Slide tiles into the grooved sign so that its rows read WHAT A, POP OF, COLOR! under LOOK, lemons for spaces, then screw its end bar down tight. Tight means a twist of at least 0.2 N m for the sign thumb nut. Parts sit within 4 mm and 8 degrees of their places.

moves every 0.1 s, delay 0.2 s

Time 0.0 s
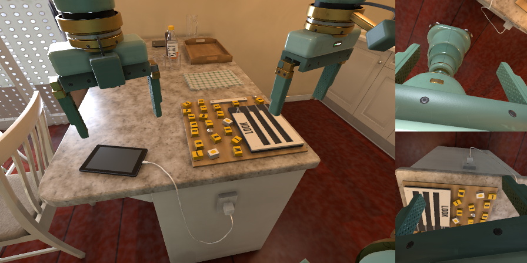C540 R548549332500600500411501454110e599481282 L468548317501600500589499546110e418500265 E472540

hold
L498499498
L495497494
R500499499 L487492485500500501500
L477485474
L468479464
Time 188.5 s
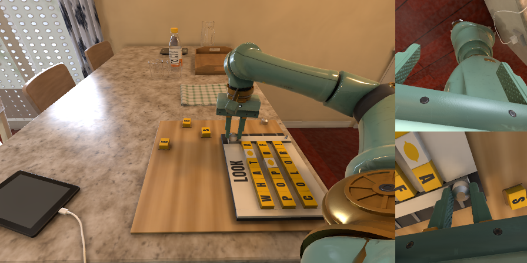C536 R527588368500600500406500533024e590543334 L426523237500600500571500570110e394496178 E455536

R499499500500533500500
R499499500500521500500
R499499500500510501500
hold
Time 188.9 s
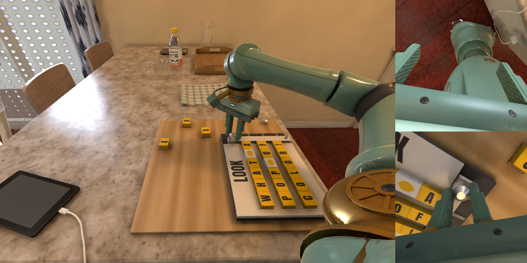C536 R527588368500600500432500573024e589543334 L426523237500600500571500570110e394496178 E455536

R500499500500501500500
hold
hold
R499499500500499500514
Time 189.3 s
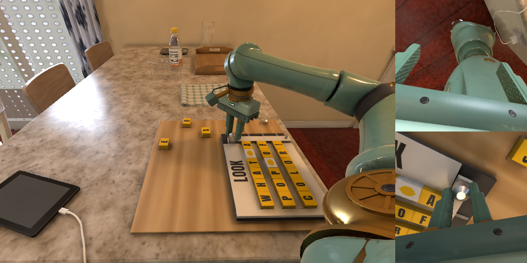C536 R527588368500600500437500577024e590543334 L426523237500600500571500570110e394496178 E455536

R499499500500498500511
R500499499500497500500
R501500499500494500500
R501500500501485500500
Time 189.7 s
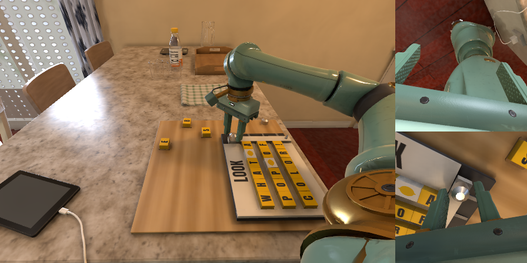C536 R527588368500600500435500576035e589543334 L426523237500600500571500570110e394496178 E455536

R500499500501474500500
R500499500500463500500
R500500500500453500500
R500500499500449500500
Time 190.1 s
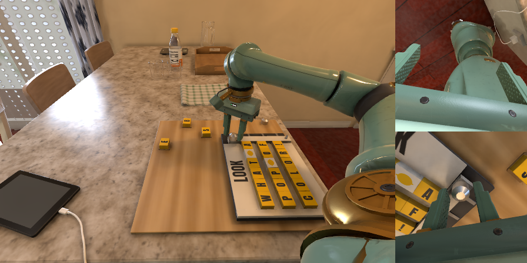C536 R527588368500600500416500554035e590543334 L426523237500600500571500570110e394496178 E455536

R500499499500447500500
R500499500500446500500
R501500500501446500500
R501500499501446500500
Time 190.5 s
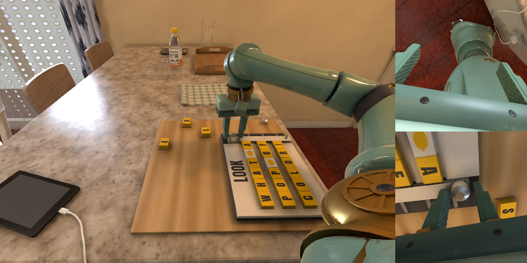C536 R527587368500600500405500468035e589544334 L426523237500600500571500570110e394496178 E455536

R500499499500445500500
R500500500500446500500
R500500500500446500500
R501500500501446500500
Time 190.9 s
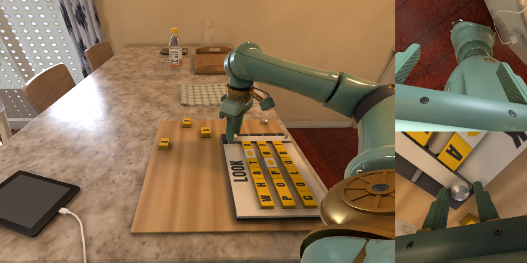C536 R527588368500600500450500414035e589544334 L426523237500600500571500570110e394496178 E455536

R500500499501446500500
R500499499500445500500
R500499500500446500500
R500500500501447500500
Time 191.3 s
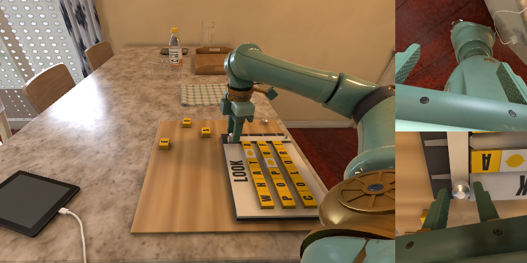C536 R527588368500600500540500408035e589545334 L426523237500600500571500570110e394496178 E455536

R501500500501446500500
R501499500500447500500
R500499500500450500500
R500500499500458501500
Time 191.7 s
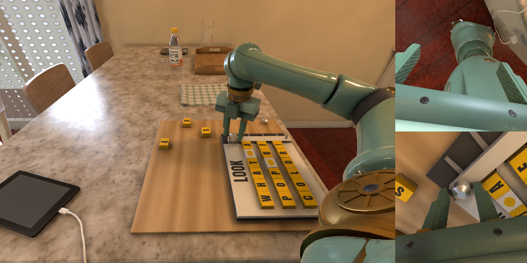C536 R527588368500600500594500465035e589546334 L426523237500600500571500570110e394496178 E455536

R500500499501468500500
R500499500501481500500
R500499500500491500465
R501500500500496500500
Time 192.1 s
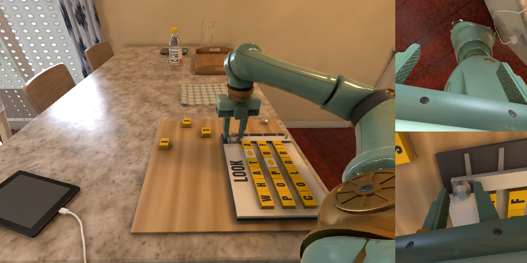C536 R527588368500600500599500512035e589546334 L426523237500600500571500570110e394496178 E455536

hold
hold
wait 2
R500500499500502500500
R500500499500506500500
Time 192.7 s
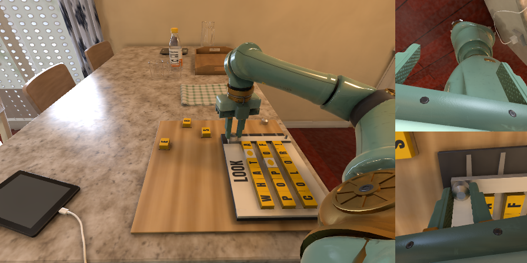C536 R527588368500600500598500517024e589547334 L426523237500600500571500570110e394496178 E455536

R500500499500515500500
R500500499499526500500
R500500499499538500500
R500500499500547500500
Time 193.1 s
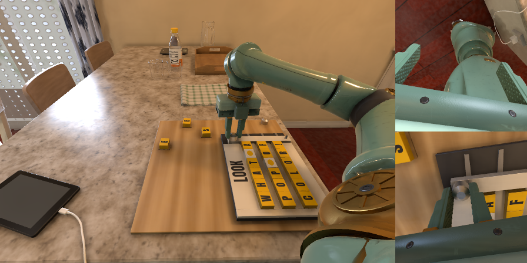C536 R527588368500600500600500506024e589546334 L426523237500600500571500570110e394496178 E455536

R500500499500552500500
R500500499499554500500
R500500499499555500500
R500500499499554500500
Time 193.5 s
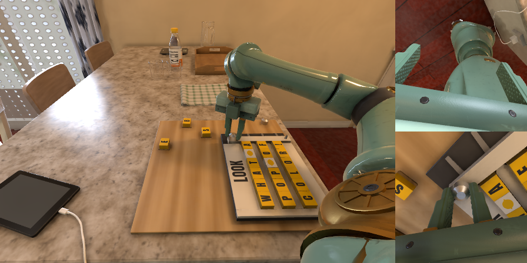C536 R527588368500600500582500443024e589545334 L426523237500600500571500570110e394496178 E455536

R500500499499554500500
R500499499499554500500
R500499499499554500500
R500499500499554500500
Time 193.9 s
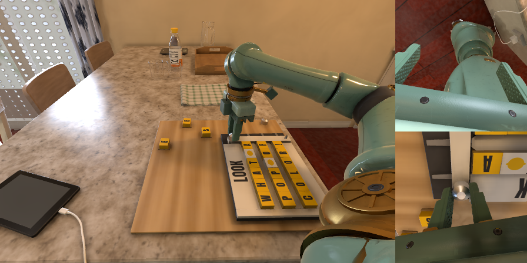C536 R527588368500600500502500400024e590544334 L426523237500600500571500570110e394496178 E455536

R500499500499554500500
R500499500499555501500
R500500499500555500500
R500500499500555500500
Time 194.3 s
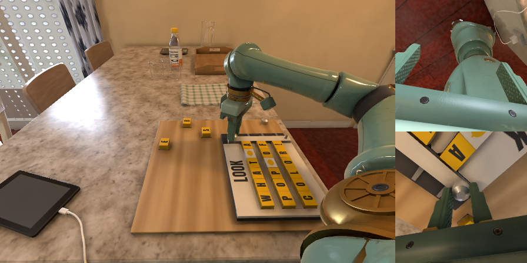C536 R527588368500600500436500423024e589544334 L426523237500600500571500570110e394496178 E455536

R500500500500555500500
R500500500500491500500
hold
hold
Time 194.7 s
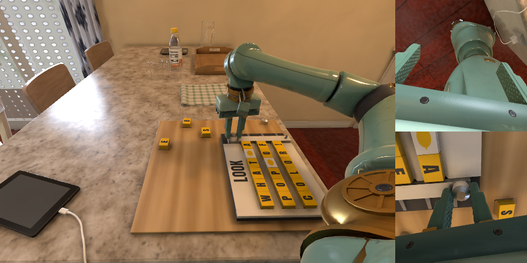C536 R527588368500600500400500492025e590544334 L426523237500600500571500570110e394496178 E455536

hold
hold
R500499499500503500500
R500499499500508500500
R500499499500522500500
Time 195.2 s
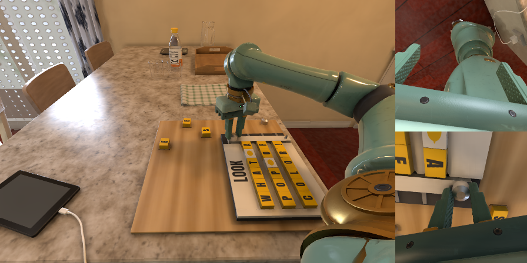C536 R527588368500600500406500467024e589544334 L426523237500600500571500570110e394496178 E455536

R500499500500535500500
R500499500500545500500
R500500500500550500500
R500500499500547501500
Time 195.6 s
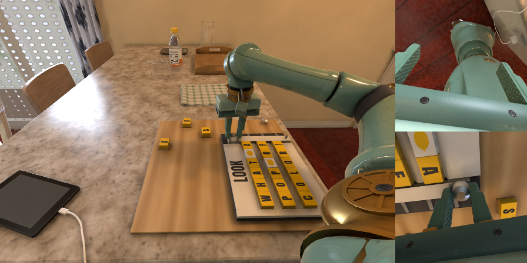C536 R527588368501600500400501506024e589544334 L426523237500600500571500570110e394496178 E455536

R500500499500541501500
R500499500500528500500
R501499500500514500500
R500499500500506500500
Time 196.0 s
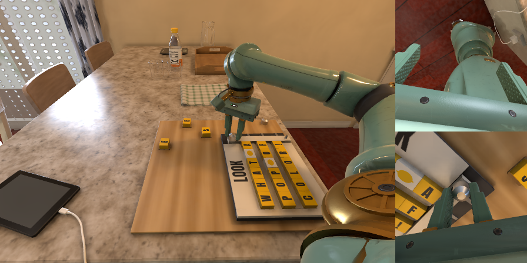C536 R527588368500600500424500565025e590544334 L426523237500600500571500570110e394496178 E455536

hold
hold
R500499500500502500500
R500499500500505500500
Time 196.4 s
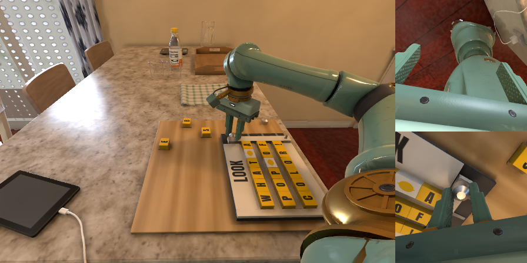C536 R527588368501600500430500571024e589544334 L426523237500600500571500570110e394496178 E455536

R500499499500508500500
R500499499500510500500
R500499500500509500500
R500499500500506501500
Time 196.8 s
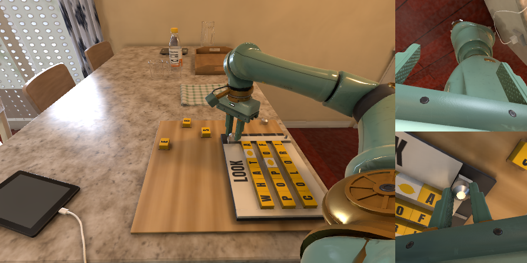C536 R527588368501600500436500577024e589544334 L426523237500600500571500570110e394496178 E455536

hold
R500499500500501500500
hold
hold
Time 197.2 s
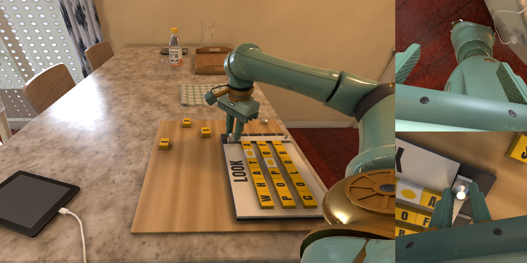C536 R527588368500600500442500582023e589543334 L426523237500600500571500570110e394496178 E455536

R500500500501500500515
R500500500501499500509
R501499499500494500500
R501499499500487500500
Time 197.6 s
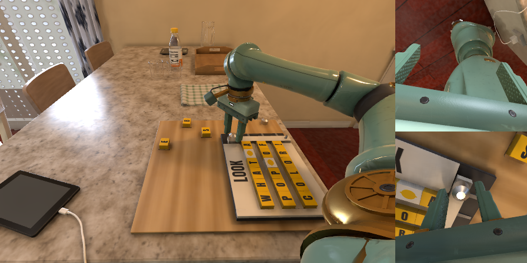C536 R527588368500600501442500581032e590543334 L426523237500600500571500570110e394496178 E455536

R500500500500475500500
R500500500500467500500
R500500499500473500500
R500499499500482500468
